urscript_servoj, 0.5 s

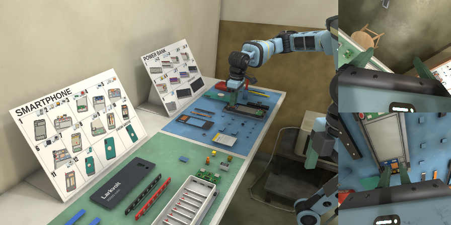R joints 81 65 -74 112 -106 84 -112, 431 -341 864, 1 0 -100, 37 93 0, 24. L joints 124 93 -90 138 -80 100 -119, 290 389 1041, 0 0 -100, -25 97 0, 110. Torso joints 453. Base. Camera 530 855 1418, 15 -87 -46, -98 -17 0
servoj([1.4063, 1.1283, -1.2885, 1.9503, -1.8544, 1.4620, -1.9608]) # right
rq_move(199) # right
servoj([2.1667, 1.6254, -1.5661, 2.4142, -1.3999, 1.7396, -2.0808]) # left
rq_move(0) # left
set_torso([0.453])
set_base([0.000, 0.000, 0.0000])

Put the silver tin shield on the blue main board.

servoj([1.4038, 1.2735, -1.2491, 1.9521, -1.7840, 1.4460, -2.1000]) # right
